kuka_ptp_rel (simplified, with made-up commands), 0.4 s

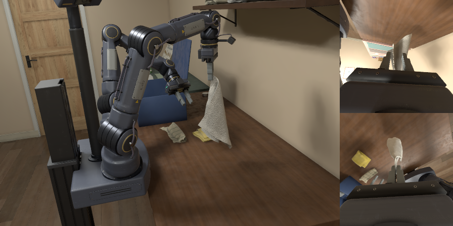R joints -37 29 -9 63 -13 98 59, 465 -60 427, -1 0 -100, -50 -86 0, 3. L joints 36 10 33 119 35 46 76, 404 112 280, 21 -75 -63, 96 28 0, 31. Torso joints 545. Base. Camera 52 -1200 711, 19 92 -33, 97 -23 -8

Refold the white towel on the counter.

R: PTP_REL {A1 -0.01, A2 0.03, A3 0.00, A4 -0.17, A5 0.00, A6 0.14, A7 -0.01}
R: GRIP(0.9)
L: PTP_REL {A1 -3.06, A2 4.02, A3 2.89, A4 3.87, A5 4.14, A6 -10.49, A7 -1.02}
L: GRIP(25.5)
